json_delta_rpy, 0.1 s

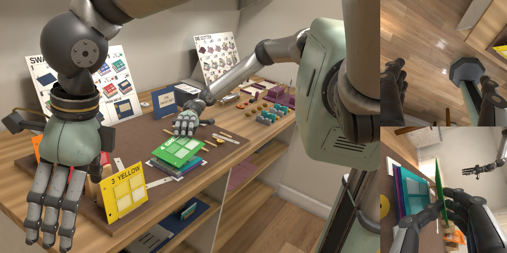R 421 -226 88, -3 100 -2, 14 3 99, 0, tips 0 -8 144, 23 7 147, 0 8 147, -23 6 146. L 494 402 269, 0 0 -100, 0 -100 0, 126, tips 0 76 145, 23 -74 147, 0 -74 147, -23 -74 147. Base. Camera 307 786 610, 9 -90 -43, -98 -16 14

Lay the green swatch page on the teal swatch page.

{"right": {"position": {"x": -0.2, "y": 0.1, "z": -0.5}}}
